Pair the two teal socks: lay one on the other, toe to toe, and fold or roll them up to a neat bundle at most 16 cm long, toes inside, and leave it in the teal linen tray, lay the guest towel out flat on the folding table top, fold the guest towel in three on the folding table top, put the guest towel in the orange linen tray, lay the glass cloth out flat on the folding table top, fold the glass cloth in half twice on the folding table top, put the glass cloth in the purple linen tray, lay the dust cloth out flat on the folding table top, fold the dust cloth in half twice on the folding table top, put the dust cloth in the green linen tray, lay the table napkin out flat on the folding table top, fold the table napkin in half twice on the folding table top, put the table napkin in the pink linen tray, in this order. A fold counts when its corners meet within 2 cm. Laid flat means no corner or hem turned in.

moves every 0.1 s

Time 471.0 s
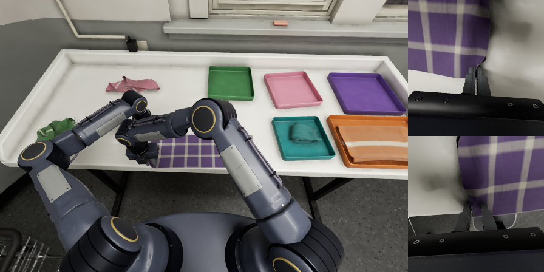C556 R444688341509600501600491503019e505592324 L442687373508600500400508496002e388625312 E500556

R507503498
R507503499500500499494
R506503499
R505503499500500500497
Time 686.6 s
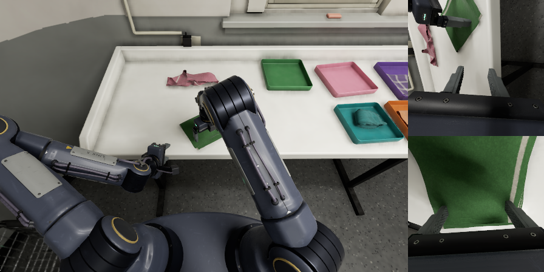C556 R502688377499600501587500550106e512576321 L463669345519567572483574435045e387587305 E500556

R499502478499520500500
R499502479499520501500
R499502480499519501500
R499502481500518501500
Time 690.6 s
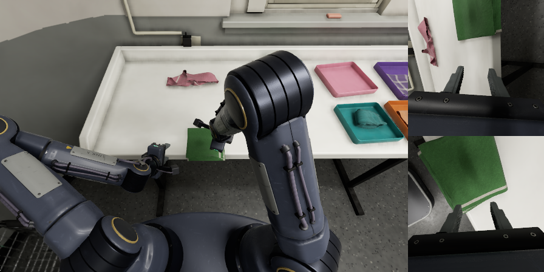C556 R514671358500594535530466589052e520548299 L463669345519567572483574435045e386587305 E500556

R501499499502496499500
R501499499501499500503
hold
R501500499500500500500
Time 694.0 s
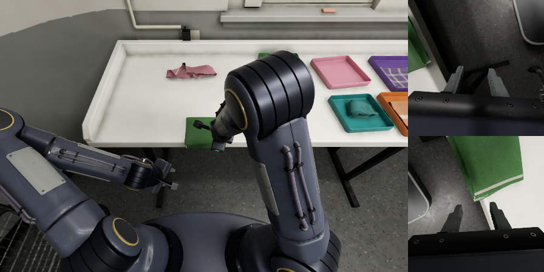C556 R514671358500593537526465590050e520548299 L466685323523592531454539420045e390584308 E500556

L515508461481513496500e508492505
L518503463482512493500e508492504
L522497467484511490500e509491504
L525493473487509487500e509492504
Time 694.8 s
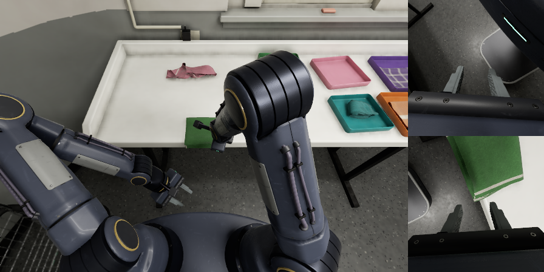C556 R514671358500593537526465590050e520548299 L484682303554583490443527422045e397578311 E500556

L524486515503496486500e508495504
L520487523506494488500e507495503
L515488530509492490500e506495502
L510491534511490493500e506495502
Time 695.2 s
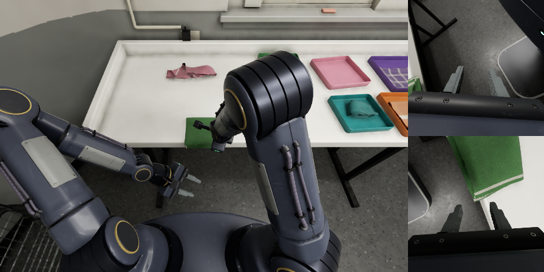C556 R514671358500593537526465590050e520548299 L492677313568573501456542421045e401575312 E500556

L504493536513489496500e507495502
L497496537513489499500e507494502
L493497537513489502500e507495502
L490498534512489504500e506495502
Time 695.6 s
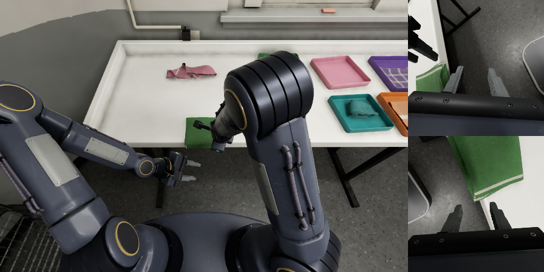C556 R514671358500593537526465590050e520548299 L492675328568569524469557424045e404573313 E500556

L487500531511490505500e506496501
L485501527510491506500e506496501
L485501522509493507500e505496501
L486500518507494506500e504497501
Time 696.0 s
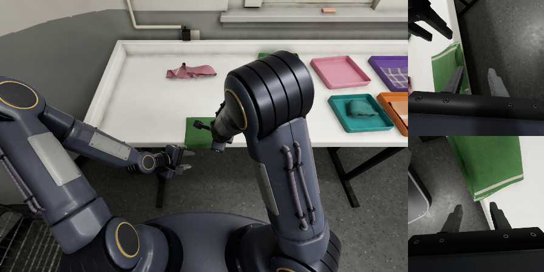C556 R514671358500593537526465590050e520548298 L486675340558570542473566429045e406571313 E500556

L488500514505495505500e503498501
L491500510504496504500e503498501
L495500506503497503500e503499501
Le502500501
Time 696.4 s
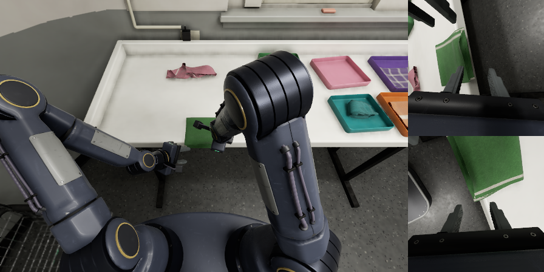C556 R514671358500593536526465590050e520548299 L481675345551570550473568432045e407570314 E500556

hold
hold
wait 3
L501497499
L501496499
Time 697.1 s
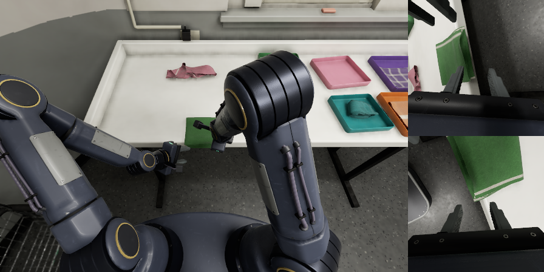C556 R514671358500593537526465590050e520548298 L481675345551570550473568432045e407570313 E500556

hold
hold
R501500498503498499500 L499499500501498501500
R502500496506496498503 L498500501503495502500
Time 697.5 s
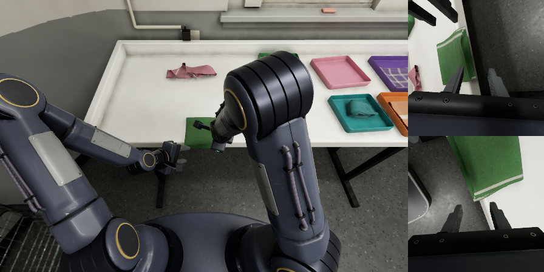C556 R514671358500593538525463590050e519548298 L481674345550570551474568432045e407569313 E500556

R502502494510494497500 L496501502506493503500
R502504494513493497500 L495504503507491503500
R502506494514493496500 L495505504507490503500
R502506495514493496494 L496506505508489504504
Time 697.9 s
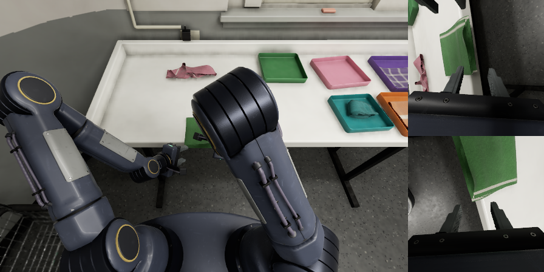C556 R515673356500585552515448584053e507552293 L479676347541567562479573435045e412572319 E500556

R502506496513492496500 L497505505508489504500
R502506496512493497500 L498505504507491504500e512523519
R502504497508495498500 L499503502504494502497e495524510
Le479524501
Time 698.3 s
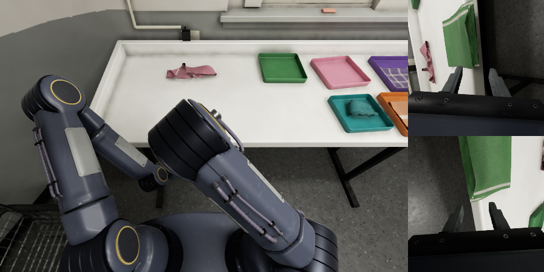C556 R515676354498576565504435576047e493562289 L478678349529562573483578440049e416581326 E500556

R500499500501500500500 Le471525496
R500499499 Le471526494
Le471528492
R501501499502499499500 L501500500502499501500e479527496
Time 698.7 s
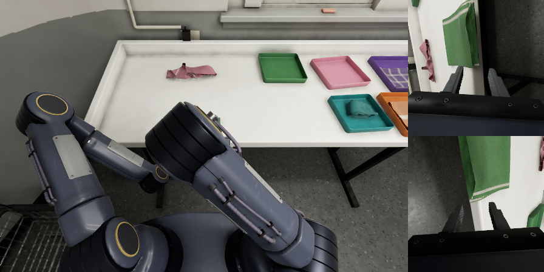C556 R515676355498575566504434575047e493562289 L478678349528562573484578440046e404592323 E500556

R501504499506496498500 L500503503504495502500e500523507
R502506498511494497500 L500505504506493502500
R502507499514495498500 L501506505508493501500
R501509500516496499500 L501506505509494500500
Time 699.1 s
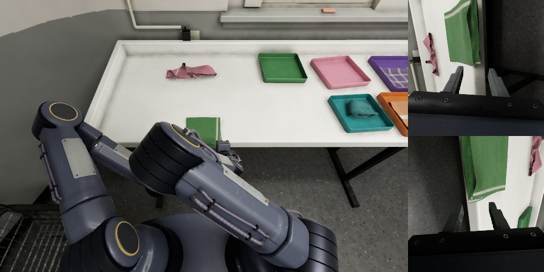C556 R515678354496568574498426568047e483573287 L478680350522558578486581443046e406602327 E500556

R500509501516498501500 L501506506510496499500
R501510501516498501500 L502506507510497498500
R500510502516498501500 L502507507510497498500
R500510502516498501500 L502507507510497498500
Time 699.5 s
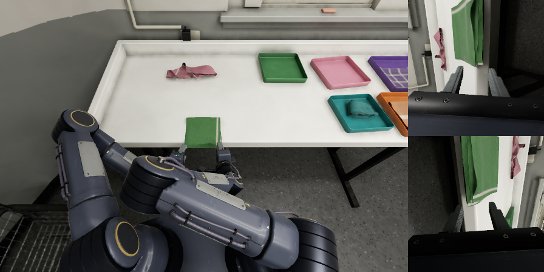C556 R515682355493549587496413549047e473596284 L478683353518546587491589455046e410613330 E500556

R500511503516498502500 L504507507510497498500e503531500
R500511504515498502500e497544505 L504507507509497498500e506526501
R500509504512499501500e502529511 L503506505507498499500
R501506502508500501500e503517511 L503504503505499500500
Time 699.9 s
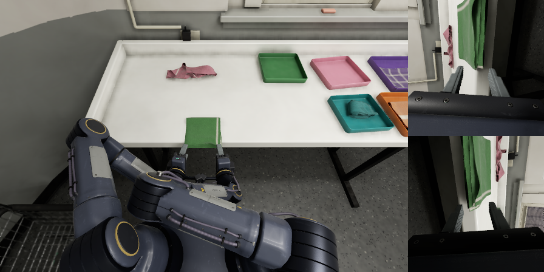C556 R515687357490527596498404527047e471613285 L479686357515533593495594467046e413624331 E500556

R501503500504500500500e502508505 L502501501
hold
hold
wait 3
L500500500
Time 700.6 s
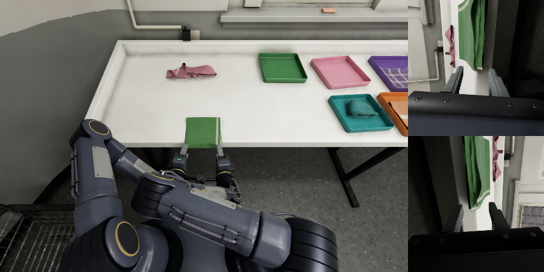C556 R515688358490524596498403524047e471615286 L479687357515531594495595469046e413625332 E500556

R501499499 L500501500
hold
hold
hold
R500500501500500500503e502498506 L502500501
